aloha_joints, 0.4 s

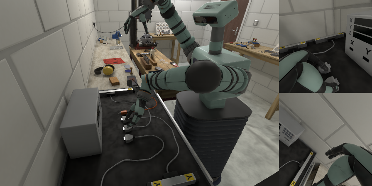R joints 147 45 -87 79 -110 109 -150, 468 -9 365, 0 0 -100, 100 0 0, 81, tips 13 -10 103, 18 89 104, 3 89 105. L joints 111 62 -107 117 106 -122 -129, 526 273 46, 61 8 -79, 14 -99 0, 20, tips 13 -16 104, 13 -61 105, 5 -37 62. Torso joints 231. Base. Camera 519 741 468, -8 -86 -51, -100 8 1
[1.942, 1.083, -1.874, 2.050, 1.847, -2.137, -2.249, 0.25, 0.013, -0.016, 0.104, 0.013, -0.061, 0.105, 0.005, -0.037, 0.062, 2.559, 0.787, -1.520, 1.387, -1.920, 1.901, -2.612, 1.00, 0.013, -0.010, 0.103, 0.018, 0.089, 0.104, 0.003, 0.089, 0.105, 0.231, 0.000, 0.000, 0.000]

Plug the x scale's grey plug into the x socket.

[1.921, 1.081, -1.868, 2.036, 1.830, -2.123, -2.276, 0.35, 0.013, -0.011, 0.105, 0.013, -0.067, 0.105, 0.005, -0.037, 0.063, 2.559, 0.787, -1.520, 1.387, -1.920, 1.901, -2.612, 1.00, 0.013, -0.010, 0.103, 0.018, 0.089, 0.104, 0.003, 0.089, 0.105, 0.231, 0.000, 0.000, 0.000]
